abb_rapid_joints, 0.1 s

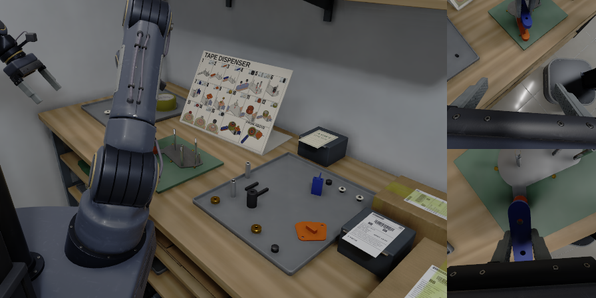R joints -17 44 -2 82 -21 60 98, 532 -101 105, 0 0 -100, -95 -31 0, 30. L joints 17 34 22 73 3 76 -91, 538 173 225, -2 -57 -82, -100 4 0, 110. Torso joints 480. Base. Camera -522 -411 607, 88 3 -47, 3 -100 0
T_ROB_R: MoveAbsJ [-16.7,44.0,-2.4,82.4,-20.6,60.3,98.0], vmax, fine, tool0;
T_ROB_R: g_MoveTo 30.2;
T_ROB_L: MoveAbsJ [17.4,33.7,22.3,73.5,2.9,75.5,-91.2], vmax, fine, tool0;
T_ROB_L: g_MoveTo 110.0;
Set_torso [480.0];
Set_base [0.0,0.0,0.0];

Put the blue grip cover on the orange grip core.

T_ROB_R: MoveAbsJ [-16.3,45.4,-2.8,83.3,-20.8,57.8,98.3], vmax, fine, tool0;
T_ROB_R: g_MoveTo 20.2;
